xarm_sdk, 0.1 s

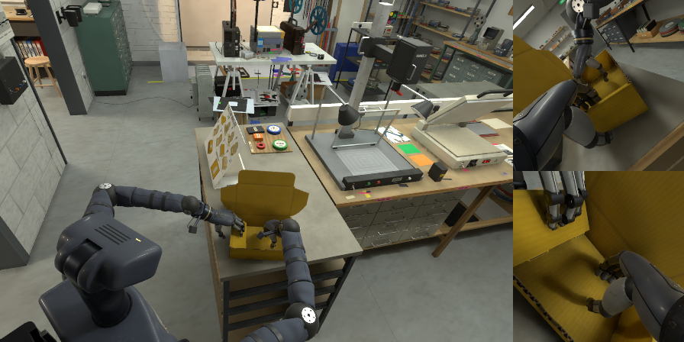R 654 2 877, 0 0 -100, 51 86 0, 44, tips 15 18 124, 21 77 125, 4 76 125, -13 77 122, -27 79 109. L 544 118 909, 22 -25 -94, -61 71 -34, 58, tips 15 -10 124, 21 -84 126, 4 -83 125, -13 -84 122, -27 -86 110. Base. Camera 3 -386 1860, 62 47 -63, 65 -76 8
right.set_servo_cartesian([654.1, 1.9, 877.3, 179.8, 0.0, 149.1])
right.set_gripper_position(387)
right.move_thumb(15.0, 17.7, 124.1)
right.move_index(21.0, 76.8, 125.0)
right.move_middle(4.1, 75.9, 125.0)
right.move_ring(-12.8, 76.6, 121.9)
right.move_little(-27.2, 78.8, 109.0)
left.set_servo_cartesian([544.1, 118.3, 909.3, -160.3, 0.1, -139.2])
left.set_gripper_position(513)
left.move_thumb(15.2, -10.4, 124.3)
left.move_index(20.8, -83.6, 125.7)
left.move_middle(3.6, -83.1, 125.0)
left.move_ring(-12.7, -83.7, 122.0)
left.move_little(-27.3, -86.0, 109.6)
base.move(0.0, 0.0, 0.0)

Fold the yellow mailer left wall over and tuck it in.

right.set_servo_cartesian([654.5, 1.0, 869.4, 180.0, -0.1, 149.1])
right.set_gripper_position(379)
right.move_thumb(15.9, 18.4, 124.3)
right.move_index(21.0, 77.2, 124.8)
right.move_middle(4.1, 76.0, 125.2)
right.move_ring(-12.8, 76.0, 121.9)
right.move_little(-27.3, 78.9, 109.0)
left.set_servo_cartesian([544.9, 118.9, 901.8, -163.8, -0.3, -139.2])
left.set_gripper_position(498)
left.move_thumb(15.5, -10.6, 124.3)
left.move_index(20.8, -82.0, 125.0)
left.move_middle(3.8, -81.5, 125.1)
left.move_ring(-12.7, -83.8, 122.0)
base.move(-0.1, 0.0, 0.0)
